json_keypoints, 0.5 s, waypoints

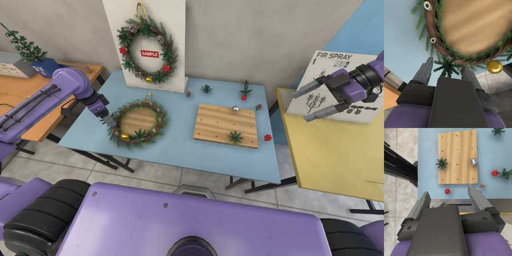R 458 -330 235, -7 57 -82, 99 11 0, 94. L 411 442 84, 0 -1 -100, -65 -76 0, 71. Base. Camera 117 9 573, 51 7 -86, 13 -99 0
{"right": {"points": [466.2, -398.2, 333.0, 401.8, -336.0, 234.8, 515.1, -323.4, 234.7]}, "left": {"points": [411.3, 442.7, 204.0, 381.9, 407.4, 84.2, 440.7, 476.7, 83.8]}, "base": [0.0, 0.0, 0.000]}

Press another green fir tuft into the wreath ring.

{"right": {"points": [466.3, -398.4, 332.9, 401.8, -336.2, 234.8, 515.1, -323.5, 234.6]}, "left": {"points": [411.3, 440.2, 194.9, 384.3, 407.7, 75.1, 438.2, 471.3, 74.7]}}
